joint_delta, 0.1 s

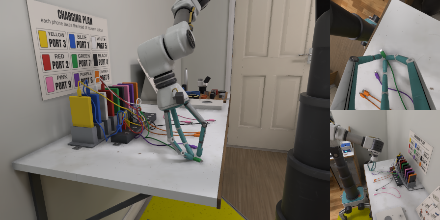R joints 68 17 -119 102 81 -62 86, 314 14 15, -34 -1 -94, 94 3 -34, 10, tips 0 -17 200, 8 5 199, -7 4 200. Torso joints 514. Base. Camera 214 562 286, 30 -92 -25, -95 -30 -2

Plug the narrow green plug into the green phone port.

R499506491521485498501501t500500501i500500500m500500500 B500500500
